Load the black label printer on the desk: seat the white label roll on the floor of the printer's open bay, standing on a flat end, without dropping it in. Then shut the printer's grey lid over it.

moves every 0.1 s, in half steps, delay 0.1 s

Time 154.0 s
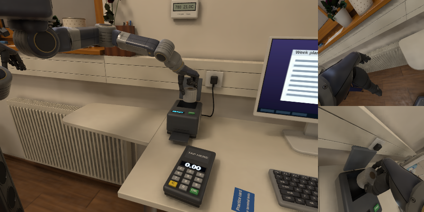C522 R537561457514599507587484546035t515518624i515592627m506544563r490542556l478542551e441501470 L332541465505600505500505400096t515512623i521394624m504394625r487393622l472396602e369536392

Rt501517497i500486501
hold
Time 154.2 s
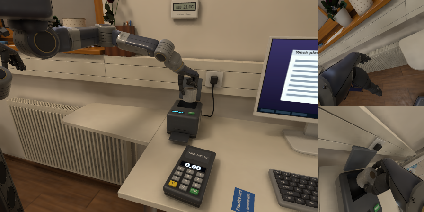C522 R537561457514599507587484546035t517519624i515593627m506544563r490543556l478542551e441501470 L332541465505600505500505400096t515512623i521394624m504394625r487393622l472396602e369536392

hold
R496514499499498504500
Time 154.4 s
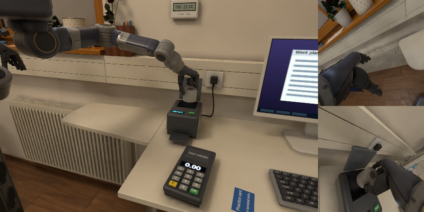C522 R537561457514599507587484546035t517519624i515592627m506544563r490543556l478542551e441501470 L332541465505600505500505400096t515512623i521394624m504394625r487393622l472396602e369536392

R494530500498498507500
R495548497
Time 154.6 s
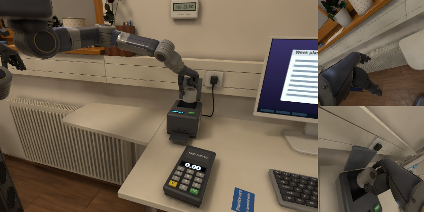C522 R537562457513599507587485547035t516518624i514592627m506544563r490543556l478542551e441501470 L332541465505600505500505400096t515512623i521394624m504394625r487393622l472396602e369536392

R497560497e507530496
R499568498500500500500t499517496i501486501e510536493
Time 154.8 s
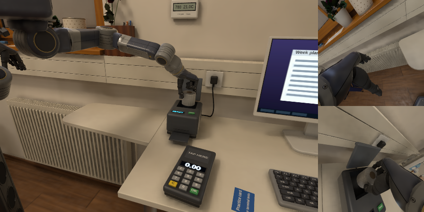C522 R536567457511599506587487547035t516519624i514592627m506544563r490543556l478542551e441504470 L332541465505600505500505400096t515512623i521394624m504394625r487393622l472396602e369536392

R499564498e507538494
R497552497e507530494
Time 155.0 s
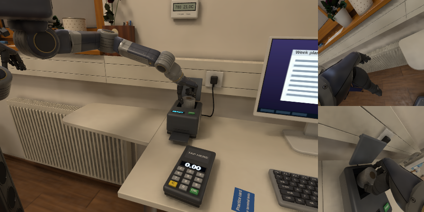C522 R536575457511599506587488547035t516519624i514592627m506544563r490543556l478542551e442508469 L332541465505600505500505400096t515512623i521394624m504394625r487393622l472396602e369536392

R497536497
R499522496
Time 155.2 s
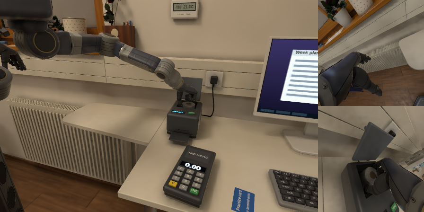C522 R536581457511599506587488547035t515519624i515592627m506544563r490543556l478542551e443511469 L332541465505600505500505400096t515512623i521394624m504394625r487393622l472396602e369536392

R499514496
R498510499
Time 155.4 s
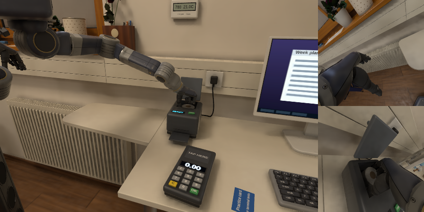C522 R536584457511599506587488547035t514519624i515592627m506544563r490543556l478542551e443513468 L332541465505600505500505400096t515512623i521394624m504394625r487393622l472396602e369536392

R498508499
Rt502516497
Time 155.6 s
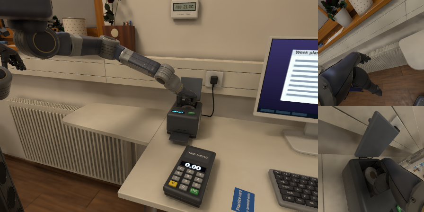C522 R536586457511599506587488547035t514519624i515592627m506544563r490543556l478542551e443514468 L332541465505600505500505400096t515512623i521394624m504394625r487393622l472396602e369536392

hold
hold
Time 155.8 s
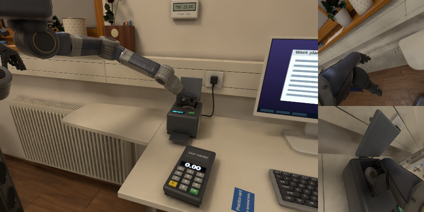C522 R536586457511599506587487547035t515519624i515592627m506544563r490543556l478542551e443514468 L332541465505600505500505400096t515512623i521394624m504394625r487393622l472396602e369536392

hold
R501500498t501512498i501489501
R504500499t500504500i500496501
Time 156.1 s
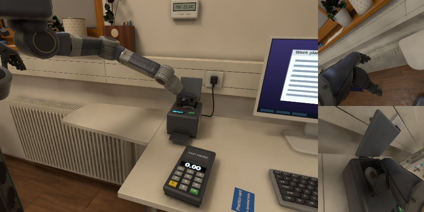C522 R536586457511599506587488547035t515519624i515592627m506544563r490543556l478542551e443514468 L332541465505600505500505400096t515512623i521394624m504394625r487393622l472396602e369536392

R504498499t500499500i500501500
R504498499t500498500i500502500
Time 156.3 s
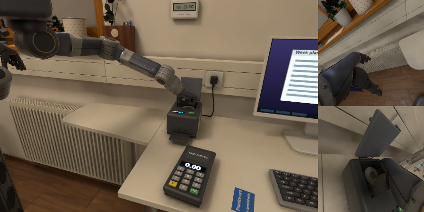C522 R536586457511599506587488547036t515518624i515593627m506544563r490543556l478542551e443515468 L332541465505600505500505400096t515512623i521394624m504394625r487393622l472396602e369536392

R504496499t500498500i500503500
R502492499i500502500
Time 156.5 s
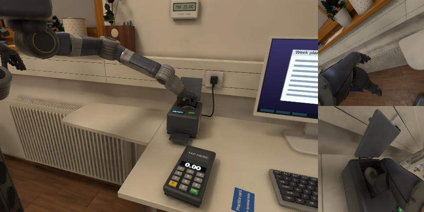C522 R537586457511599506587488547039t515516624i515595627m506544563r490543556l478542551e443515468 L332541465505600505500505400096t515512623i521394624m504394625r487393622l472396602e369536392

R501478498
R499462496i500498501e502478501
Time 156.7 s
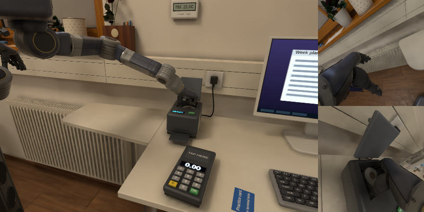C522 R537585458511599506587488547040t515515624i515596626m506544563r490543556l478542551e444514468 L332541465505600505500505400096t515512623i521394624m504394625r487393622l472396602e369536392

R499444496500498500500i500496500e497464505
R499430498499496498500t500495500m500499503r500499502l500499502e497460505
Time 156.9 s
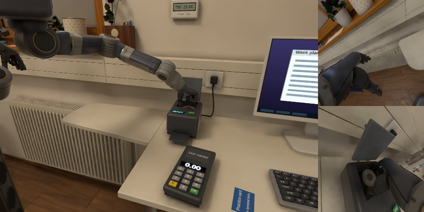C522 R537580457511599506587488547040t515515624i515595627m506544563r490543556l478542551e443512468 L332541465505600505500505400096t515512623i521394624m504394625r487393622l472396602e369536392

R498424499503486495500t500488500i500498499m500500506r500497504l500499503
R498424499506476492500i500499499m500500506r500498506l501498506
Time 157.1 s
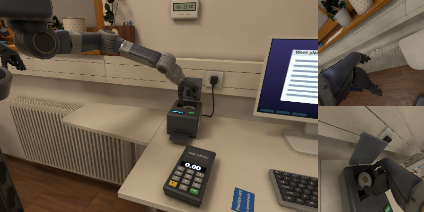C522 R537572458512599506586486550040t515513624i515592627m506544565r490542557l478541552e443507469 L332541465505600505500505400096t515512623i521394624m504394625r487393622l472396602e369536392

R499430498506470492500t500492500i500499499m500500506r500499503l500499504e521468485
R500434500506470492500m500500505r500500502l500500502e524470482
